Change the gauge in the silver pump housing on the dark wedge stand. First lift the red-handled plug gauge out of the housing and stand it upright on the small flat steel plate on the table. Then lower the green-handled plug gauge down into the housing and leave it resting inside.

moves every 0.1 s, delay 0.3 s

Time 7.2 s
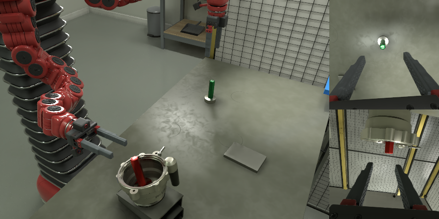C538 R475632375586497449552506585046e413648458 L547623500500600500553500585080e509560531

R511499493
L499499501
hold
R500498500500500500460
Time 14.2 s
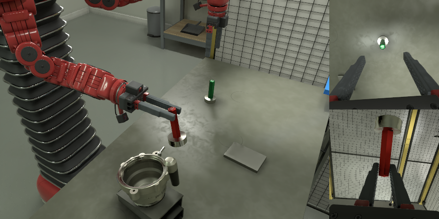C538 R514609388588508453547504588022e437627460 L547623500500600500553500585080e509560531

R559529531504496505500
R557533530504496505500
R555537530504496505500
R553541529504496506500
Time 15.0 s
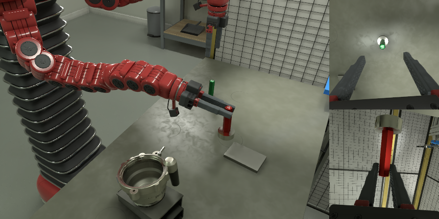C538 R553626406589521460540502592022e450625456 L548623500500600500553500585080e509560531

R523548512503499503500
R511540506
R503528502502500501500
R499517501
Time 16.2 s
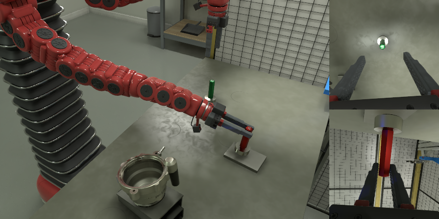C538 R570651414589528465537499593022e461625454 L548623500500600500553500585080e509560531

R497498500499500498500
R496499500498500496500
R495501500497500495500
R495503500497500495500
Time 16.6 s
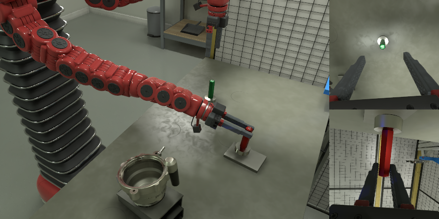C538 R570651414590527465537500593022e461626454 L548623500500600500553500585080e509560531

R496504501
R497504502
R497504501 L498498501
R496502500500500499524
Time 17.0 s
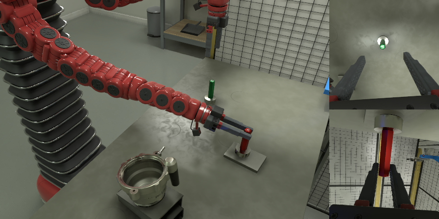C538 R570653414591521464536501593022e461629456 L548623500500600500553500585080e509560531

hold
R495500500500501500500
hold
hold
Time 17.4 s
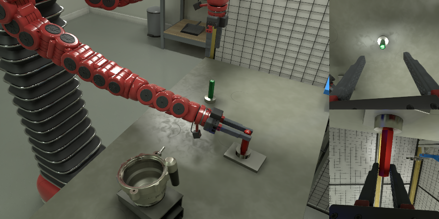C538 R570654414591520464536500593023e462628457 L547623500500600500553500585080e509560531

L498499500
hold
R497498500
hold
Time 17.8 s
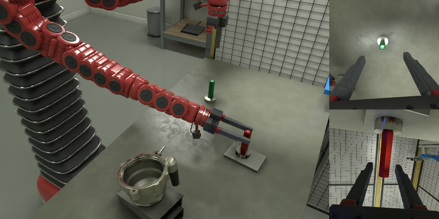C538 R570655414591520464537500593046e462628458 L547623500500600500553500585080e509560531

hold
hold
hold
hold
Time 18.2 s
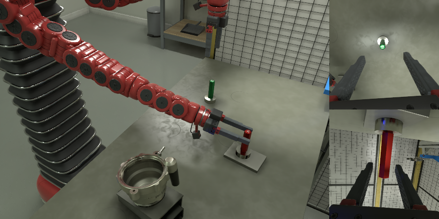C538 R570655414591521464537500593046e463627458 L547623500500600500553500585080e509560531

hold
R497498504499499501500e495508494 L500499504500499500500
R494492503e489514490 L501499507
R492488501500500500500e487513490 L503499510500498500500
R488484502500500499500e486506491 L504498514500497500500
R487479505500499500500e485498494 L506498520500496500500
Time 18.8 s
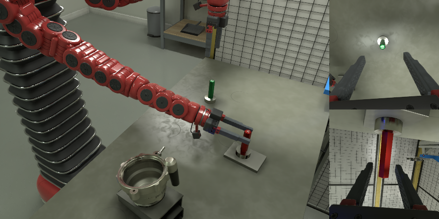C538 R570655415591521464536501593046e461630457 L548623501500600500552500585080e510561532

R485474510500498500500e483495498 L508498525500495500500
R483474514500496501500e482493501 L509499527500494499500
R483480527500491503500e480489502 L508499525500494499500
R482488540500485506500e477485501 L507499522500495499500
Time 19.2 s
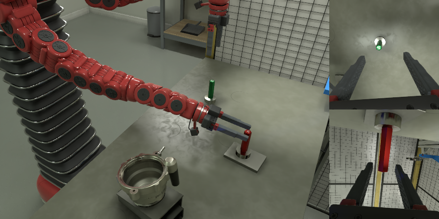C538 R567651416591521464537501593046e456631456 L550623505500600500550500587080e511561535

R481497555500480508500e475481499 L504499516500497500500
R481497563499476509500e477480500
R481498568499475510500e482484509
R481496569498474510500e490491520
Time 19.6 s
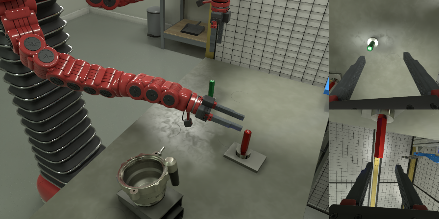C538 R562646424592526472529502596046e449629458 L553623513500600500545500589080e512562540

R480498571499473510500e497498528
R479501572499473510500e503503531
R477503572499473510500e507506528
R477503572499474511500e508506523 Le500498499
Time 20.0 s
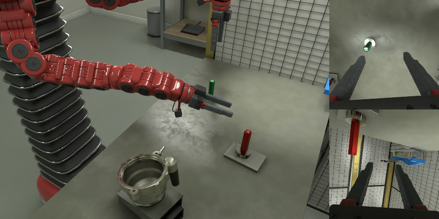C538 R556646443593535494505505600046e444625465 L553623514500600500544500590080e512562541

R476504571499474511500e509504516
R477503571499475511500e509498512
R477502568499476511500e509496507 Le501498500
R478502563499477510500e510494504
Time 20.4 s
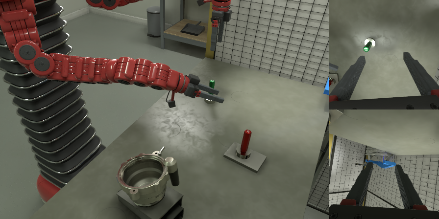C538 R550647463588545518477505597046e446627474 L553623514500600500544500590080e512561541

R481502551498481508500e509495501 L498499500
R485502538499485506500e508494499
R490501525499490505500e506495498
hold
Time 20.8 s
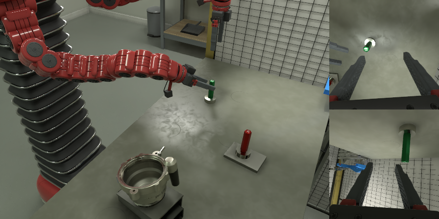C538 R543648483576554537455502589046e448626477 L553623514500600500544500590080e512561541

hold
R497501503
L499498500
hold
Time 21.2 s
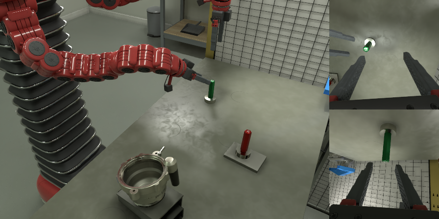C538 R541648491569557544446501584046e449625477 L553623514500600500544500590080e512561541

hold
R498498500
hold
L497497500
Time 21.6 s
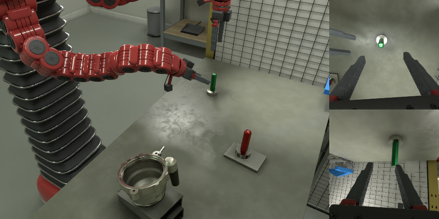C538 R540648491568558545445500584046e449625477 L553623514500600500544500590080e512561541

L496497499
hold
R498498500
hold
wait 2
